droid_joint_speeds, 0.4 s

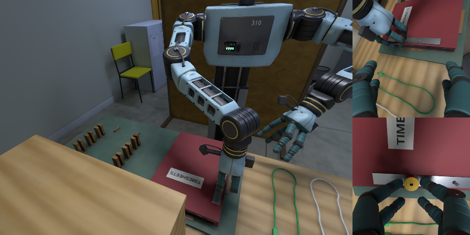R joints 75 6 -90 49 -101 79 54, 573 -51 56, 0 0 -100, -99 17 0, 27, tips 18 -21 130, 19 22 131, -19 19 130, -19 -19 130. L joints 70 59 -89 117 -105 38 -126, 476 81 140, 33 -60 -73, -93 -5 -37, 112, tips 18 66 131, 19 -66 131, -19 -67 131, -19 66 131. Torso joints 747. Base. Camera 901 -129 519, -80 -17 -57, -18 98 -5

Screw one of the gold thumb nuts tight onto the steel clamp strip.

[0.03, 0.19, -0.10, 0.33, 0.04, -0.03, -1.94, 0.74, 0.000, 0.000, 0.000, 0.000, 0.000, 0.000, 0.000, 0.002, 0.001, 0.000, -0.005, 0.003, 0.00, 0.00, 0.00, 0.00, 0.00, 0.00, 0.00, 0.00, 0.000, 0.000, 0.000, 0.000, 0.000, 0.000, 0.000, 0.000, 0.000, 0.000, 0.000, 0.000, 0.000, 0.000, 0.000, 0.000]
